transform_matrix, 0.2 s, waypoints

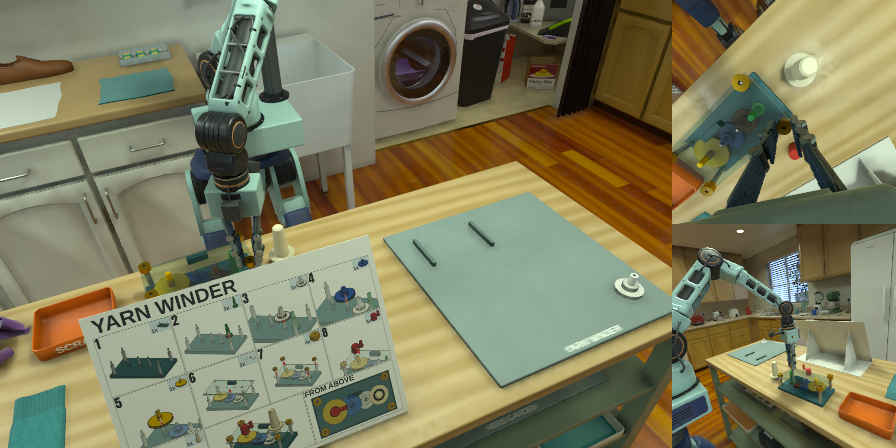R 494 -87 88, 0 0 -100, 38 93 0, 24. Base. Camera 1272 -154 740, -75 25 -61, 36 93 -6
matrix: -0.927 0.375 0.001 0.494 0.375 0.927 -0.001 -0.087 -0.001 -0.001 -1.000 0.088; gripper: 0.024
base: 0.000 0.000 0.000

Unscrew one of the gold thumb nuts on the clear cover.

matrix: -0.966 0.260 0.001 0.494 0.260 0.966 -0.001 -0.086 -0.001 -0.001 -1.000 0.088; gripper: 0.016
